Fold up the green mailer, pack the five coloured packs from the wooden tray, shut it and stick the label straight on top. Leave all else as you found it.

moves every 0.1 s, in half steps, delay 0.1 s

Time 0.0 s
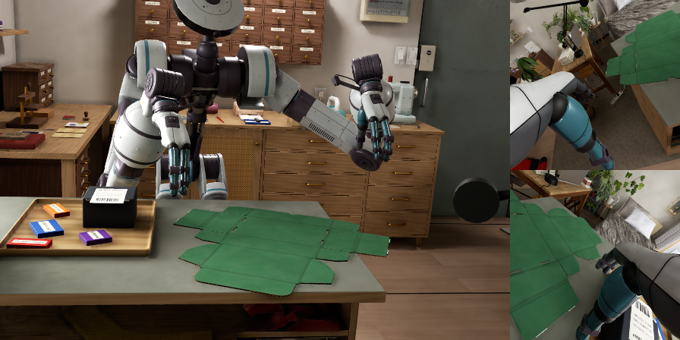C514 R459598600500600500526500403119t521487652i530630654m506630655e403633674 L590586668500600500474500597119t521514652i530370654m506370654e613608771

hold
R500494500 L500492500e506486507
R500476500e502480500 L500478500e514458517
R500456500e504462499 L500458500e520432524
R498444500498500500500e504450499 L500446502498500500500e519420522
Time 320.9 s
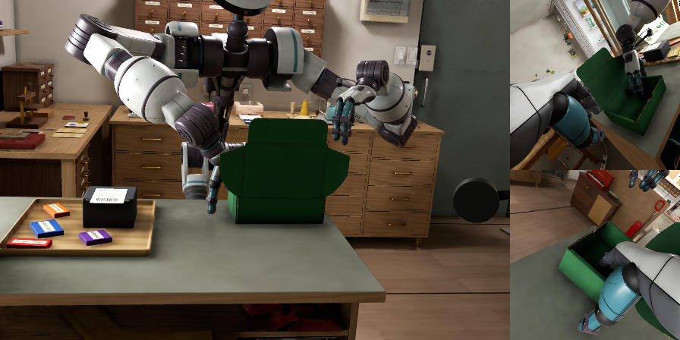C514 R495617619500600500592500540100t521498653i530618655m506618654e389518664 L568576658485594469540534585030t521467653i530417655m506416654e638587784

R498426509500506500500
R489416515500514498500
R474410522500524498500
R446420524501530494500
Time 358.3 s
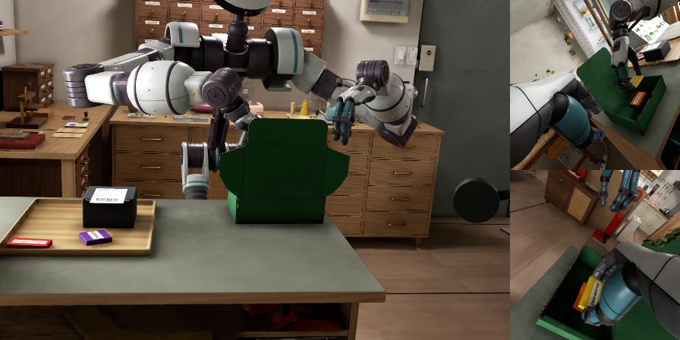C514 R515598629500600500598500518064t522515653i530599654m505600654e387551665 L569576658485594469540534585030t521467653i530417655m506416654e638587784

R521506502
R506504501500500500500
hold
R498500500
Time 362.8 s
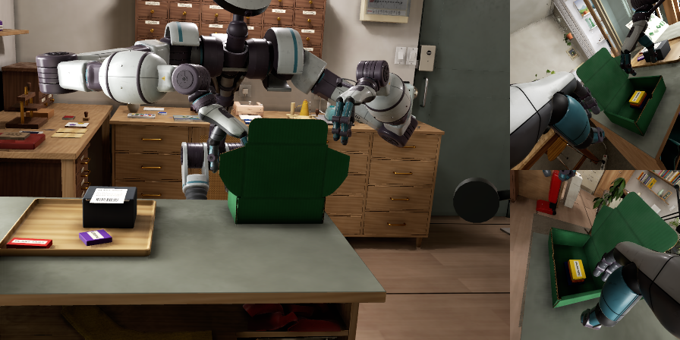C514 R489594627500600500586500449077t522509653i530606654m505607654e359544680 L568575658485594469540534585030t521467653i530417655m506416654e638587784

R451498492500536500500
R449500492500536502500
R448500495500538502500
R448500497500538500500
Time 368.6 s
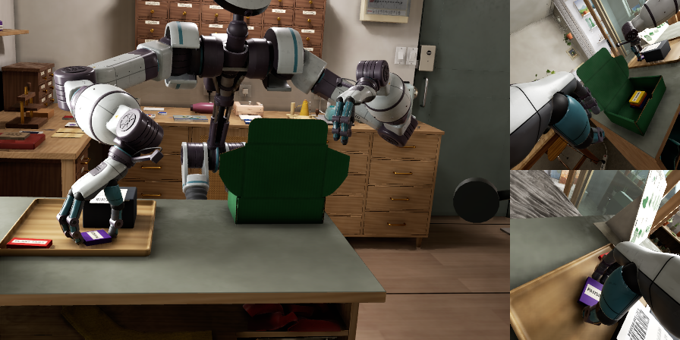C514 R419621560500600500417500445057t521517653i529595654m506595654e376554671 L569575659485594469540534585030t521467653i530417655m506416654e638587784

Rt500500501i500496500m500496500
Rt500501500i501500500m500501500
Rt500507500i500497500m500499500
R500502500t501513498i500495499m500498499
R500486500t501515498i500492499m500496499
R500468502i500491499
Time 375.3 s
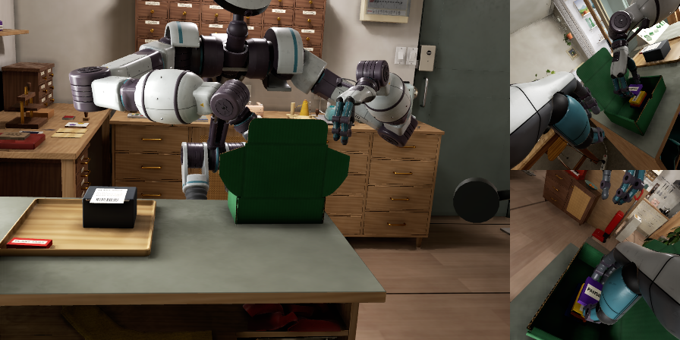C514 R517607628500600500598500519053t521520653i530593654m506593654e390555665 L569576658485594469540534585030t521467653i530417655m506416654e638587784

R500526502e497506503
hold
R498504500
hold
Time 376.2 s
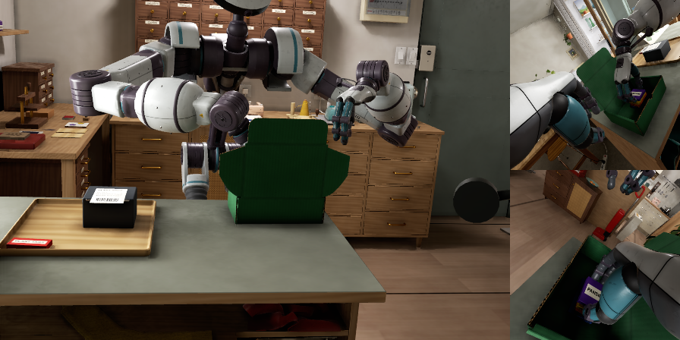C514 R517611628500600499598500519055t522518653i530594654m506594655e389555665 L568575658485594469540534585030t521467653i530417655m506416654e638587784

Rt499499500i500501500m500501500
Ri500501500m500501500
Rt500497500i500503500m500503500
Rt500494500i500507500m500508500
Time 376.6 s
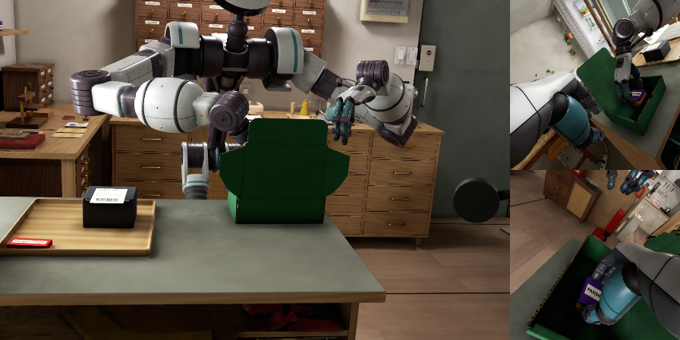C514 R517611628500600499598500519058t521517653i530595654m506596655e389555665 L568575658485594469540534585030t521467653i530417655m506416654e638587784

Rt500494500i500509500m500509500
Rt500496500
Rt500499500
hold
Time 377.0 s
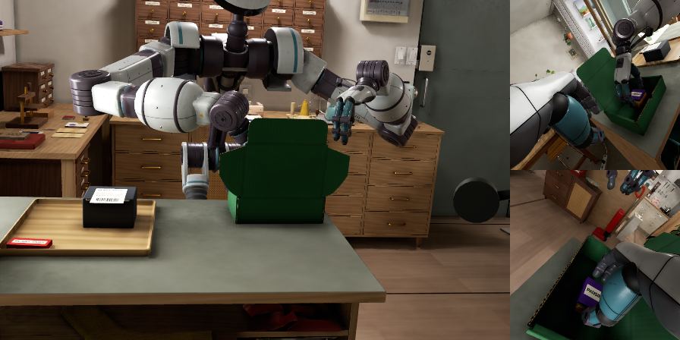C514 R517611628500600499598500519072t521511653i530604654m506604655e389555665 L568575658485594469540534585030t521467653i530417655m506416654e638587784

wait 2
R500498500
R502480502
R502464502
R500468502
hold
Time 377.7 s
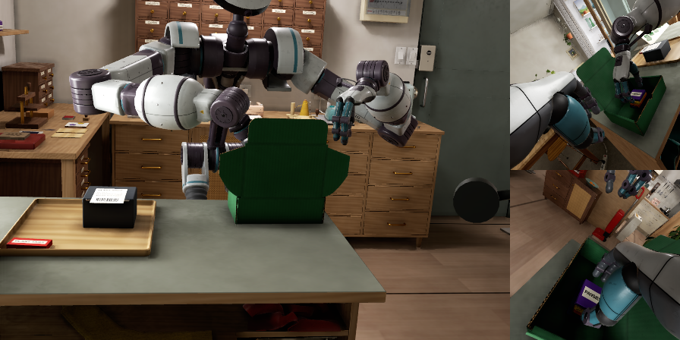C514 R517607628500600499598500519072t521511653i530604654m506604655e389553665 L568575658485594469540534585030t521467653i530417655m506416654e638587784

R500500500
hold
hold
hold
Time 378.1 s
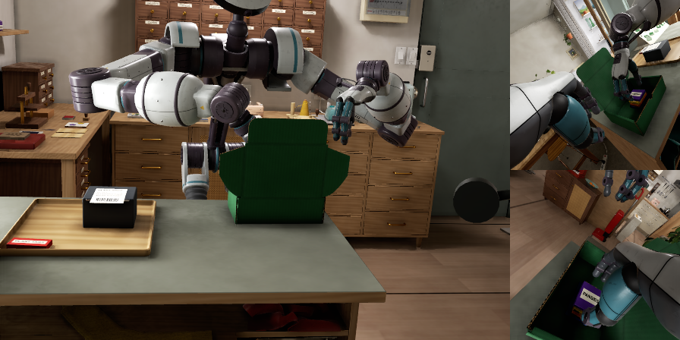C514 R517606628500600499598500519072t521511653i530604654m506604655e389554665 L568576658485594469540534585030t521467653i530417655m506416654e638587784

R494462501500502500500t500497500i500503500m500503500
R484430501500506500500t500494500i500507500m500507500e478464503
R452434494500518500500t500490500i500510500m500510500e448460515
R419470487500530500500t500489500i500511500m500511500e421474531
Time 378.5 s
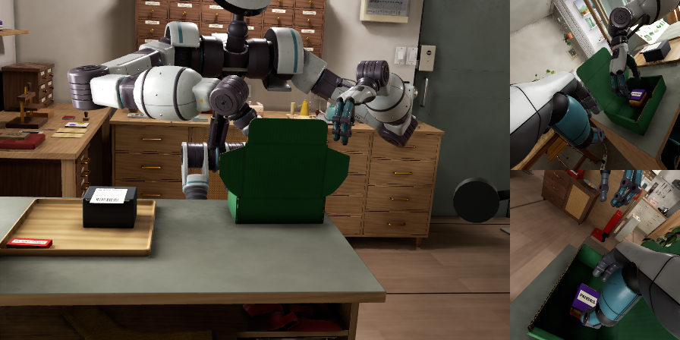C514 R515597628500600499599500515081t521508653i530609654m506609655e385548666 L569575658485594469540534585030t521467653i530417655m506416654e638587784

R399492477502536500500t500488500i500511500m500511500e407486543
R396496473502538500500t500489500i500508501m500511500e406488549
R396500475500538500500t500489499i500510500m500511500e411488552
R399500477500538500500t500492498i500508499m500509500e414486555
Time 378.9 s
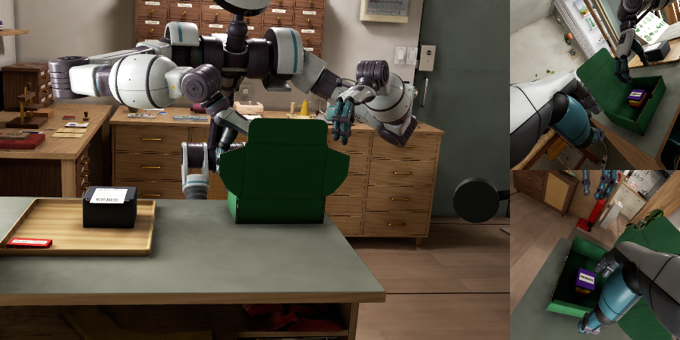C514 R495595624500600500599500490110t521493653i530623655m506623655e366545676 L568575658485594469540534585030t521467653i530417655m506416654e638587784

R397500479500538500500e420486556
R397496477500538500500e426486557
R396498473500538500500e431488558
R396500465500538500500e440488554
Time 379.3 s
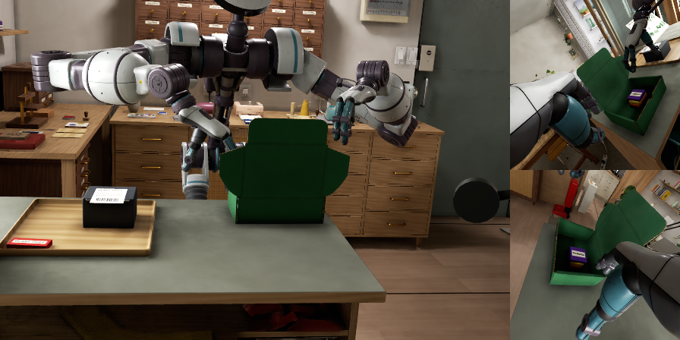C514 R474595619500600500593500463119t521487652i530629654m506630655e350543687 L568575659485594469540534585030t521467653i530417655m506416654e638587784

R398504454500538502500t501499500e452490545
R402500443500536502500t500499500e461492539
R402500435500536500500e468492533
R403502431498536500500
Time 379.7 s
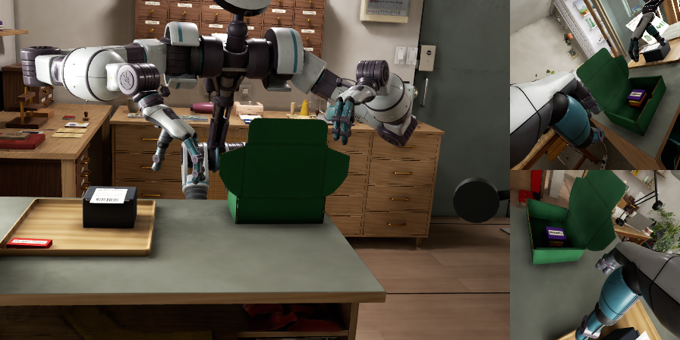C514 R453595609500600500580500440119t521486652i530629654m506630655e342541696 L568575659485594469540534585030t521467653i530417655m506416654e638587784

R404504426498536502500
R408502426498536502500
R410504425500536500500
R411506427500534500500e497492503
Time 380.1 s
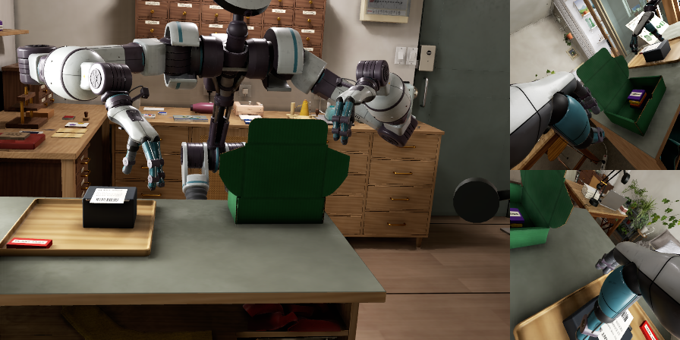C514 R433595594500600500562500421119t521486652i530629654m506630655e339541699 L568575658485594469540534585030t521467653i530417655m506416654e638587784

R412506431498534502500
R412502433498536502500
R412500433498536502500
R412500431498536502500
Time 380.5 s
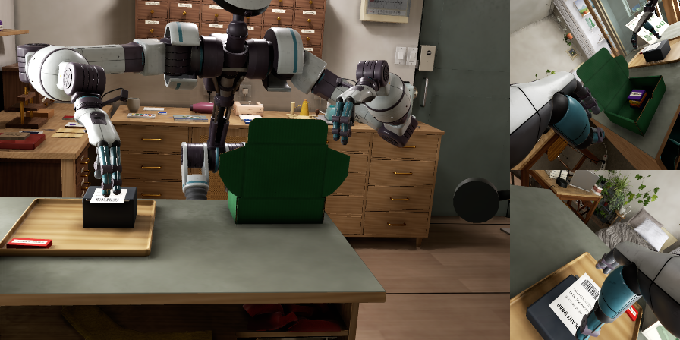C514 R415596580501600501540501408119t521486652i530629654m506630655e340540698 L568575658485594469540534585030t521467653i530417655m506416654e638587784

R413502429498534502500
R415504428498534502500e518500480
R418504434498532502500e520496477
R426502440498530500500e520496477
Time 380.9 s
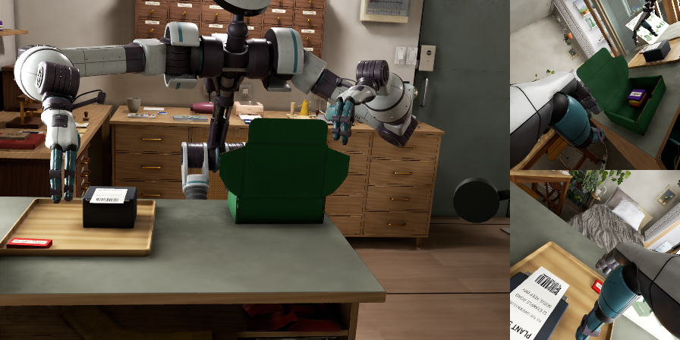C514 R397596566500600501517501401119t521486652i530629654m506630655e343540694 L568575658485594469540534585030t521467653i530417655m506416654e638587784

R444502457498524500500
R463502469498516502500
R484500485
R497500495498502502500
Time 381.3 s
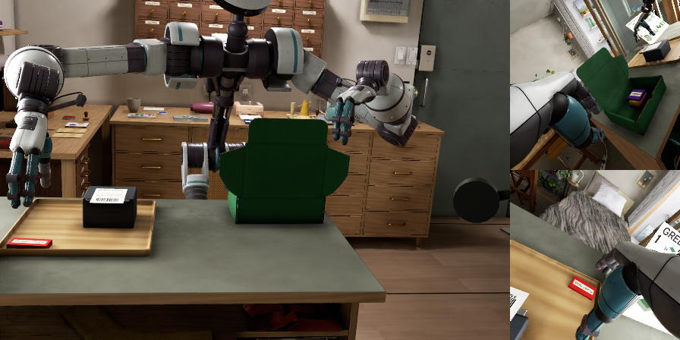C514 R386597558501600501502501400119t521486652i530629654m506630655e346540692 L568575658485594469540534585030t521467653i530417655m506416654e638587784

hold
hold
R500520498498498500500
R499542496500496500500
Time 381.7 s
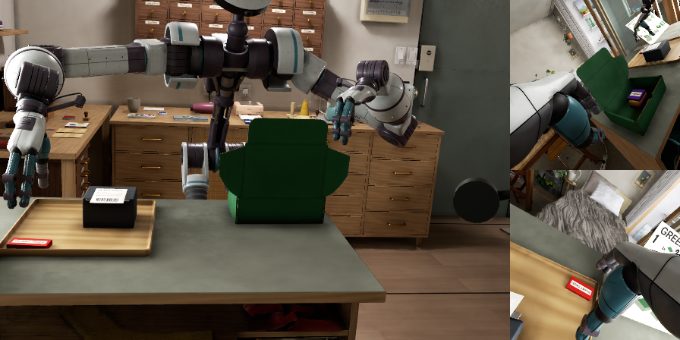C514 R386597557500600500502500400119t521486652i530629654m506630655e346541692 L568575659485594469540534585030t521467653i530417655m506416654e638587784

R499566496500494500500
R499576494500494500500
R497574497
R500562500e505514497
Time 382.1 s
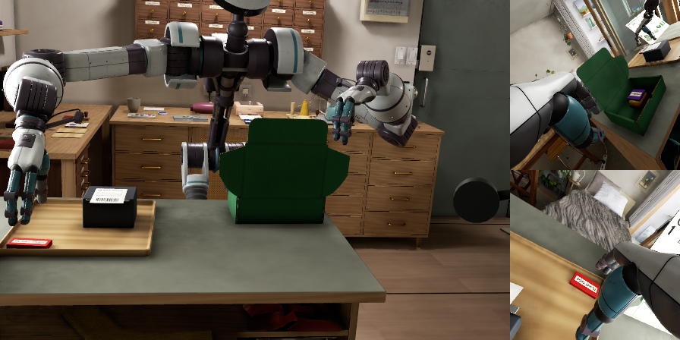C514 R385610556500600500505500400119t521486652i530629654m506630655e347546691 L568576658485594469540534585030t521467653i530417655m506416654e638587784

R502542502
R502528500
R502522498
R500522498
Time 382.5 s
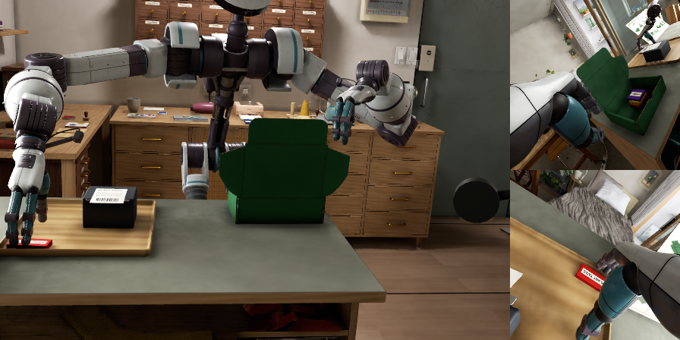C514 R386618556500600500505500400119t521486652i530629654m506630655e348547690 L568575659485594469540534585030t521467653i530417655m506416654e638587784

R500514500
Ri500501500
hold
hold
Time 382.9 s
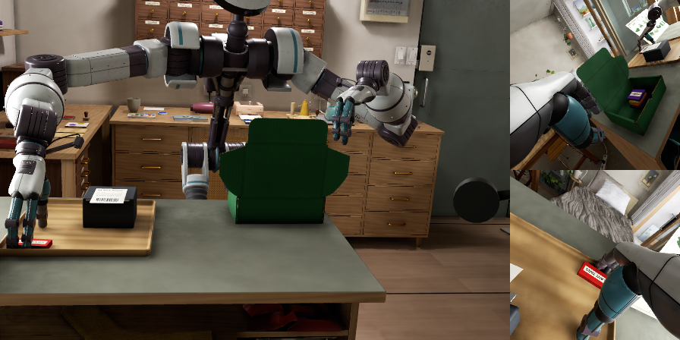C514 R386621556500600500505500400119t521486652i530629654m506630655e348548690 L568575659485594469540534585030t521467653i530417655m506416654e638587784

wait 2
Rt500502501i500498501m500499500
R498500500t500505502i500495501m500495500
hold
Rt500505501i500496500m500495500
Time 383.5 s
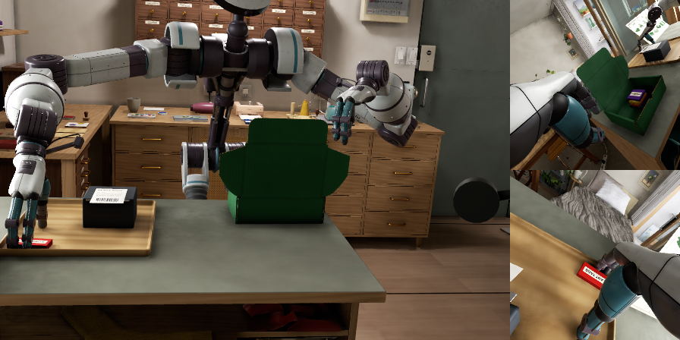C514 R385621556500600500505500400114t521490653i530624655m506627654e348548690 L568575658485594469540534585030t521467653i530417655m506416654e638587784

Rt500505500i500497499m500495500
Rt500505500i500497499m500495500
Rt500505500i500496500m500495500
Rt500505500i500494500m500495500
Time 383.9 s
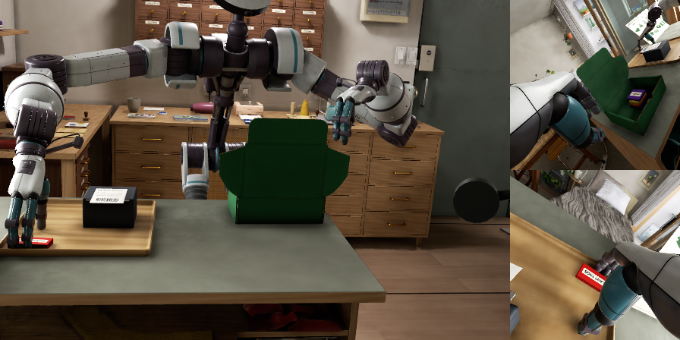C514 R385621556500600500505500400104t521496653i530620654m506622654e348548690 L568575658485594469540534585030t521467653i530417655m506416654e638587784

Rt500505500i500494500m500495500
Rt500505500i500495500m500495500
Rt500505500i500494500m500495500
Rt500505500i500494500m500495500
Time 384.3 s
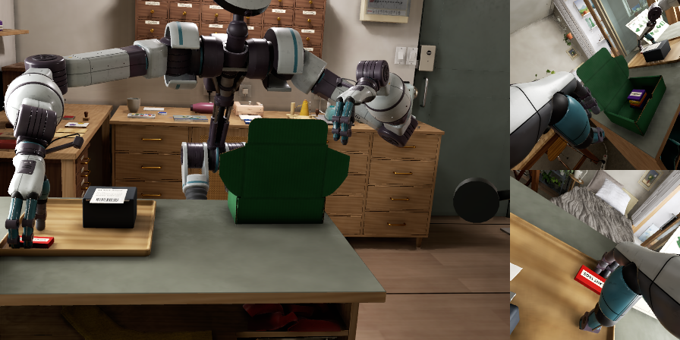C514 R385621556500600500505500400091t521503653i530613654m506616654e348548690 L568575658485594469540534585030t521467653i530417655m506416654e638587784

Rt500504500i500494500m500495500
Rt500504500i500494500m500495500
Rt500504500i500494500m500495500
Rt500504500i500494500m500495500
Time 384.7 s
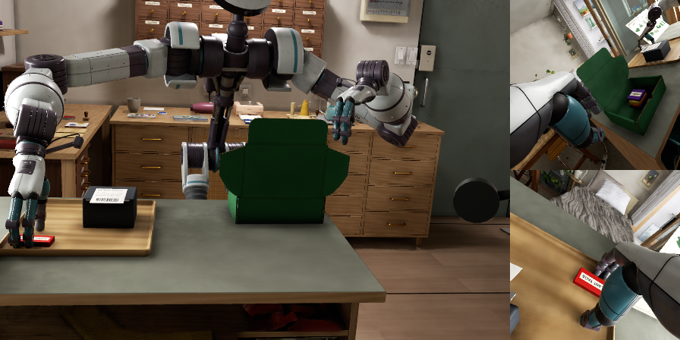C514 R385621556500600500505500400080t522507653i530605654m506611654e348548690 L568575658485594469540534585030t521467653i530417655m506416654e638587784

Rt500504500i500494500m500495500
Rt500504500i500495500m500495500
Rt500504500i500495500m500495500
Rt500504500i500495500m500495500
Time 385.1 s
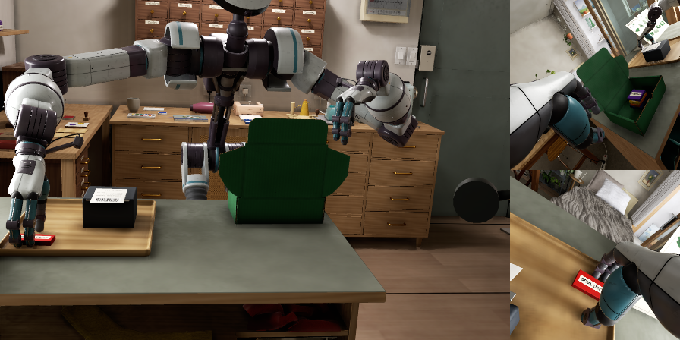C514 R385621556500600500505500400069t522512653i530599654m506605654e348548690 L568575658485594469540534585030t521467653i530417655m506416654e638587784

Rt500504500i500495500m500495500
Rt500504500i500495500m500495500
Rt500504500i500495500m500495500
Rt500504500i500495500m500495500
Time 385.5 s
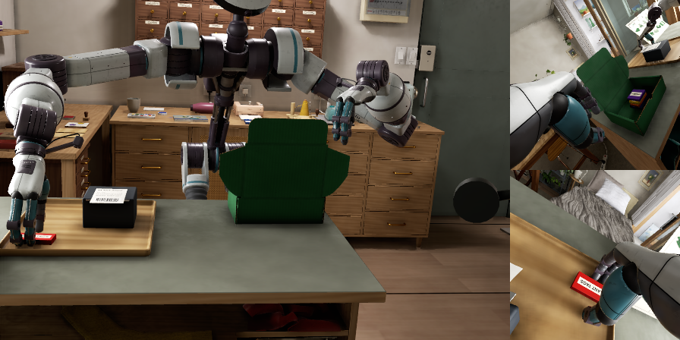C514 R385620556500600500505500400059t522516653i530593654m506599654e348548690 L568575658485594469540534585030t521467653i530417655m506416654e638587784

Rt500504500i500495500m500495500
R500502498t500505500i500495500m500495500
Rt500505500i500495500m500495500
Rt500505500i500495500m500495500
